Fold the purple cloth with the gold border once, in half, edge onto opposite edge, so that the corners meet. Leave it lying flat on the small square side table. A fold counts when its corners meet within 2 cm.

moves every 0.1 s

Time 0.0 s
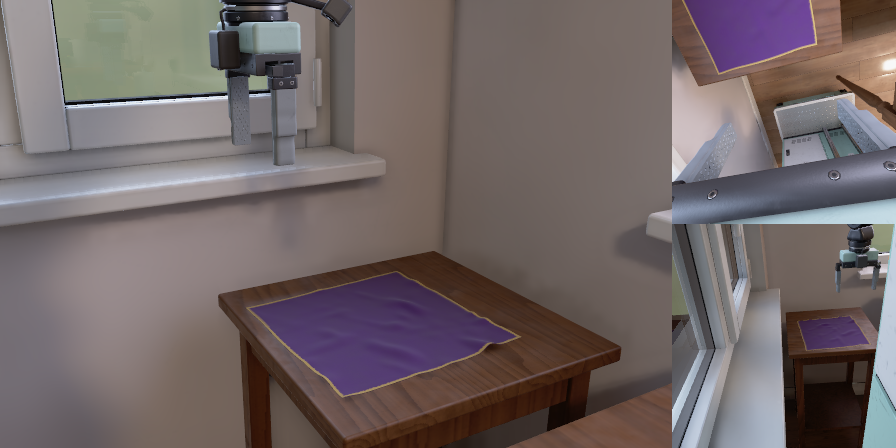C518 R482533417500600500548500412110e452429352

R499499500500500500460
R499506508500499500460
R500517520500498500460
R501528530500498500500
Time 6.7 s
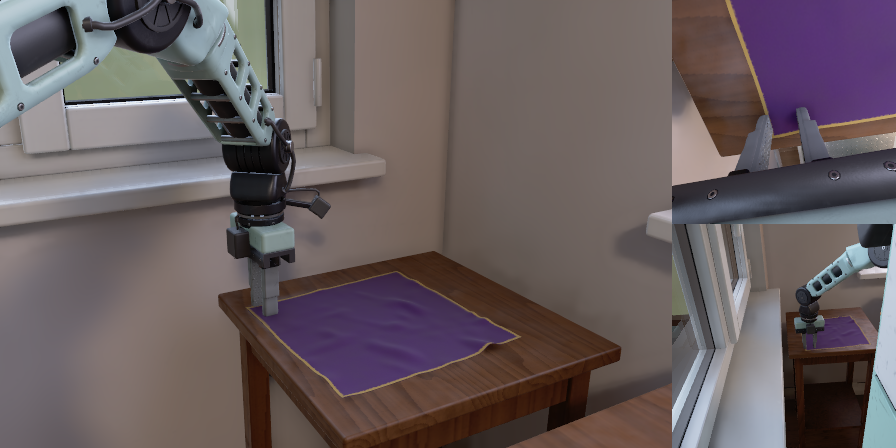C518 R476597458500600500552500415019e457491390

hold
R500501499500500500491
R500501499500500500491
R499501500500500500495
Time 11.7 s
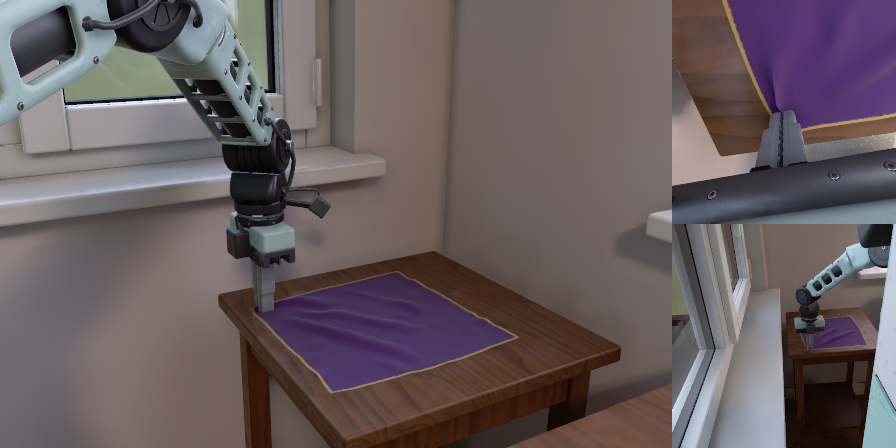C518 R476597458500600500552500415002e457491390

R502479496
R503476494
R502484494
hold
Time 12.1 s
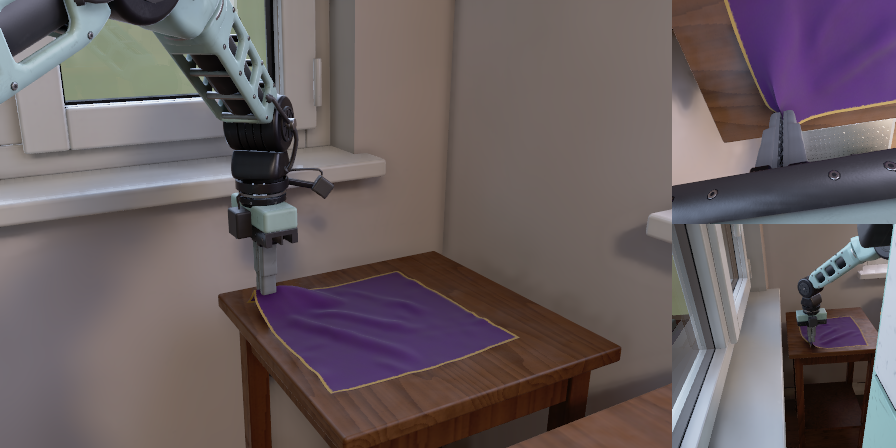C518 R477589456500600500552500415002e457485387

hold
R500499500
hold
R502494497
R505485491
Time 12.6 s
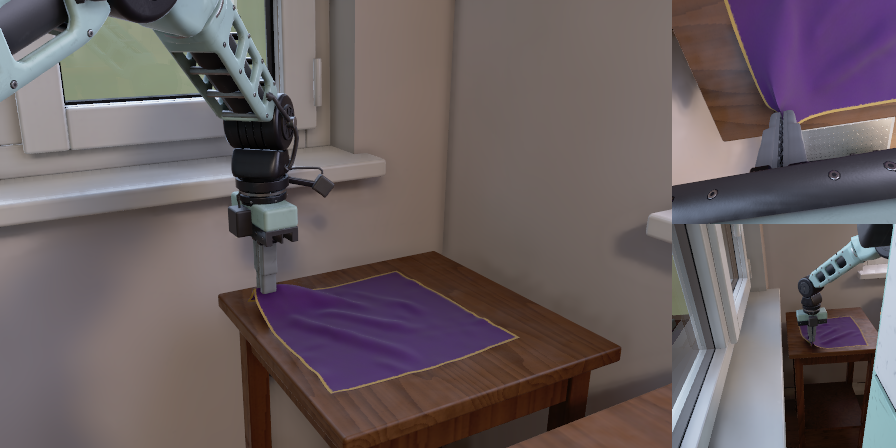C518 R478589456500600500552500415002e457485386

R509475483
R513469476
R517469469
R520474463
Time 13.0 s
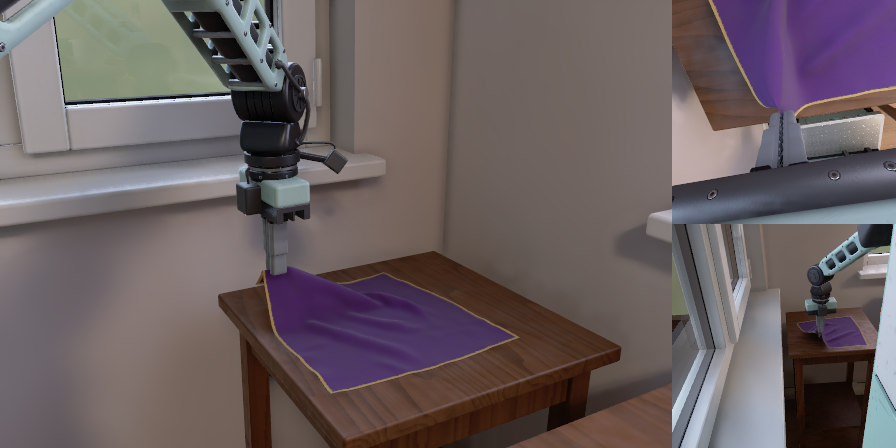C518 R483578447500600500552500415002e459474378

R523484458
R524494455
R524505456
R522515460
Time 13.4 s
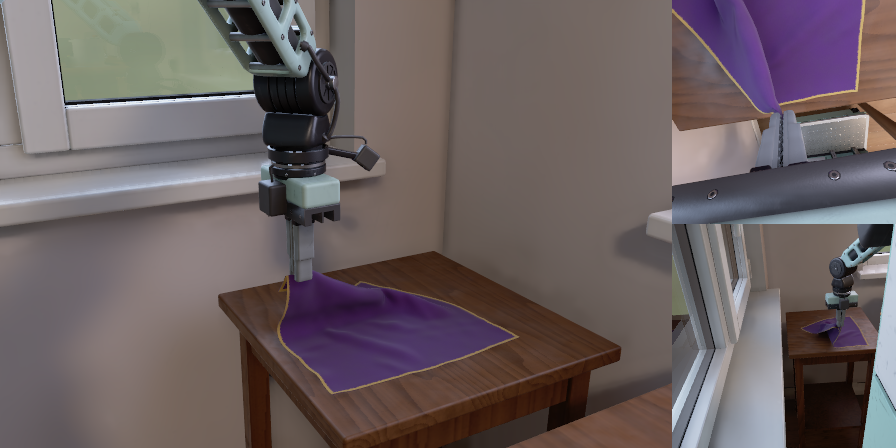C518 R491574432500600500552500415002e463466367

R519523465
R515528471
R512529477
R509528482
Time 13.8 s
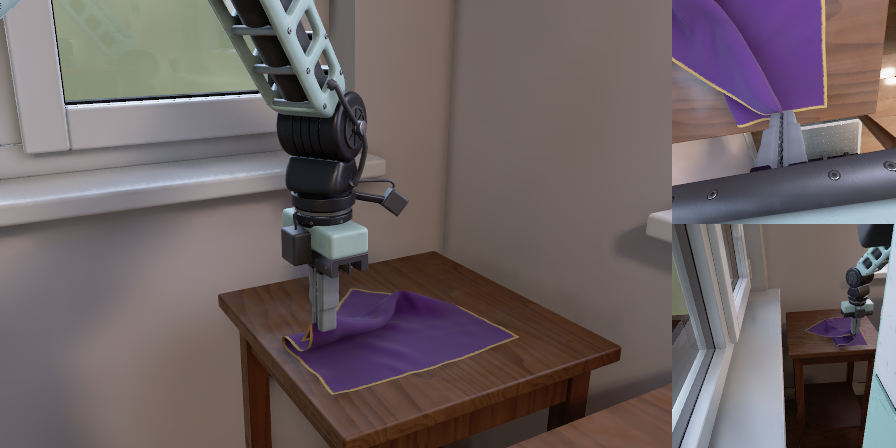C518 R499586417500600500552500415002e469468364

R507524487
R504521491
R502515494
hold
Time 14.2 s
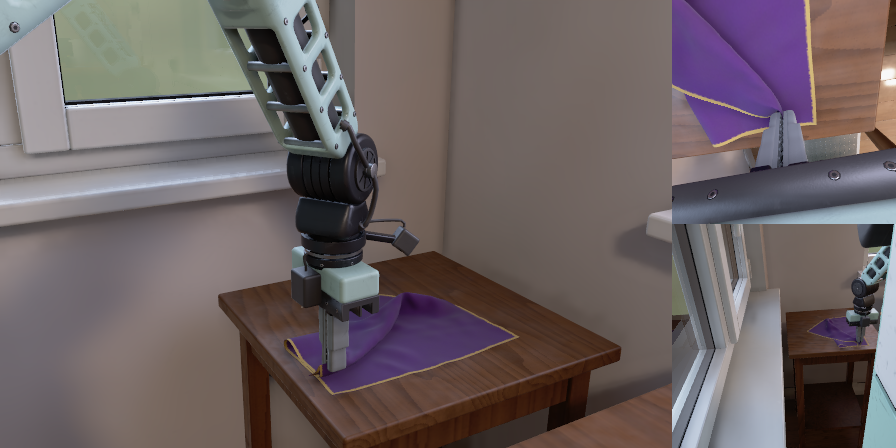C518 R501595413500600500552500415002e472472365

hold
hold
hold
R500499500500500500526
hold
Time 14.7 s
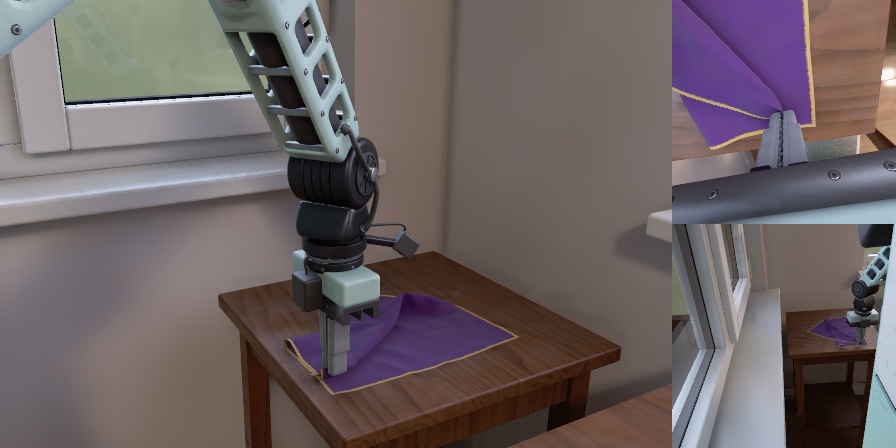C518 R502595413500600500552500415002e472472365

hold
hold
hold
hold
R499497500
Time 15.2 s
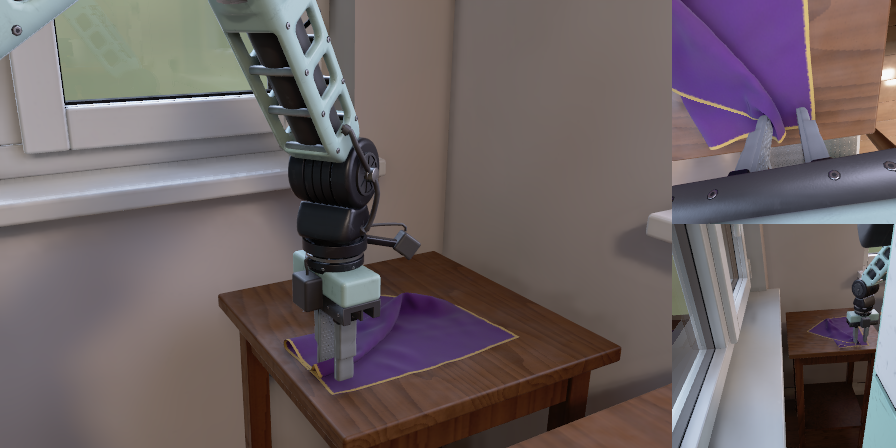C518 R502595413500600500552500415028e472472365

R499487500
R499475503
R502471516501499499500
R505474532502499497496
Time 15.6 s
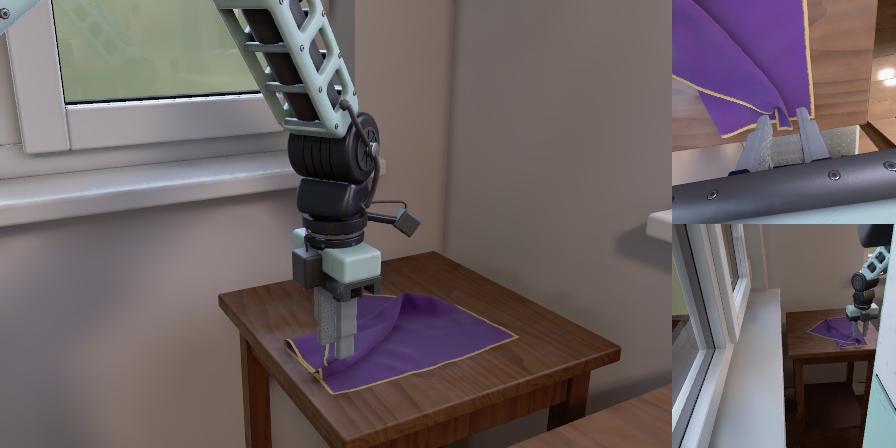C518 R502587415501600501553500415028e470469363

R507483544502498496500e497511515
R508492551503498495500
R508498553503499495500
R507500554503499495500
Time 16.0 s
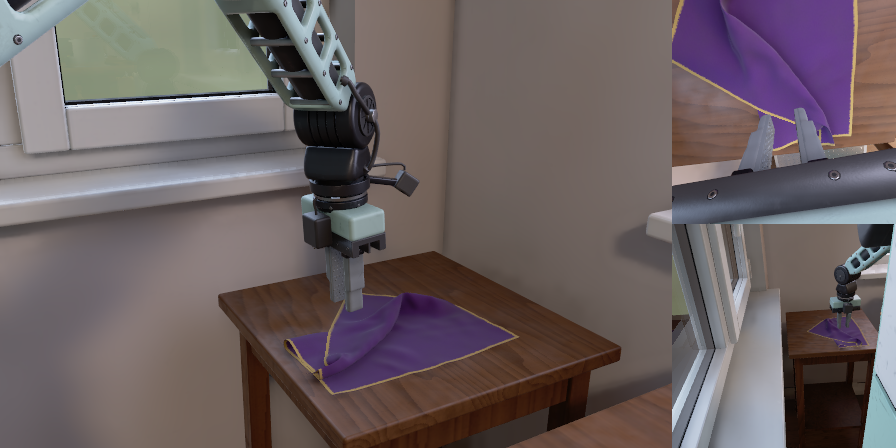C518 R506583435506600504554500416024e469475371

R507501553503499496500
R507503553503499496500
R506508552503499496500
R505514549503499496500
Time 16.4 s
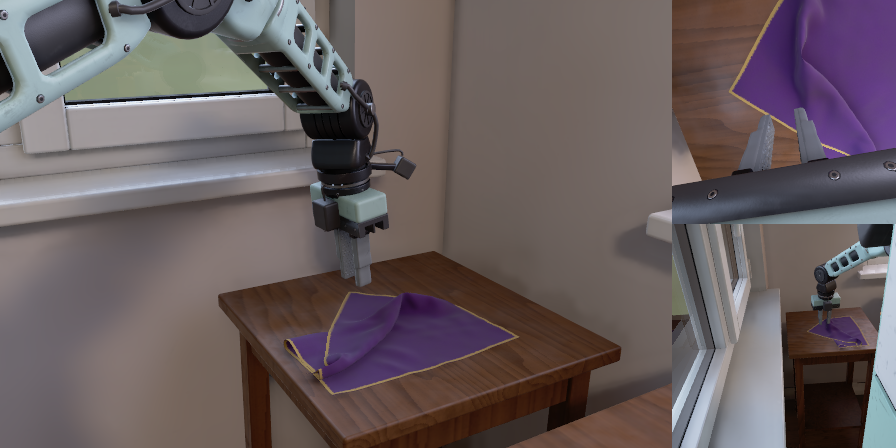C518 R509585457511599507556500417024e467491383

R504518541502499497500
R503519532
R502513519
hold
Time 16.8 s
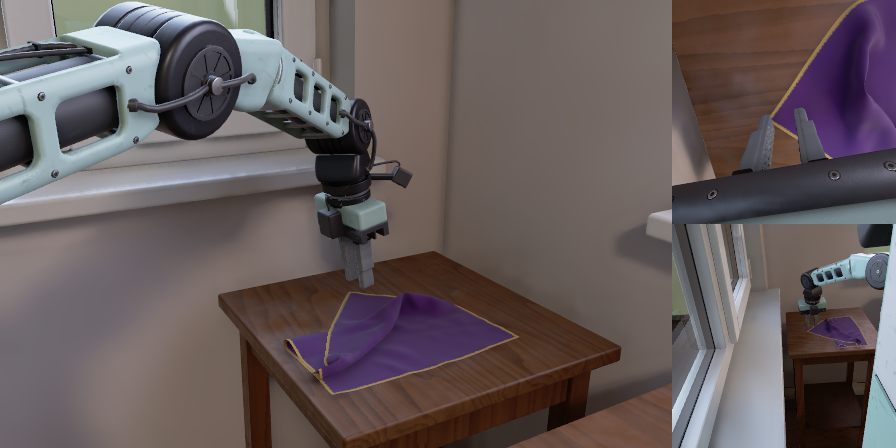C518 R510592470513599509556499417024e465511392

hold
hold
hold
R498505500502505498500
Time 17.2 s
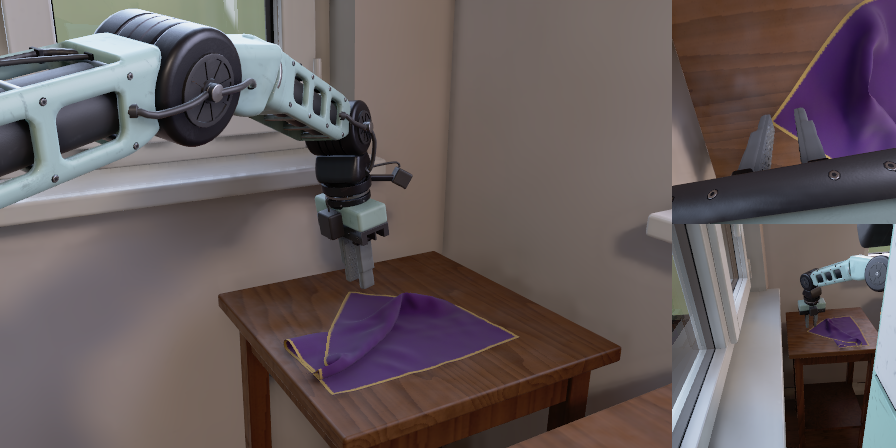C518 R510592470514599509556500417024e465511392

R497510501502509497500
R497513501502507498500
R499512500
R500507499
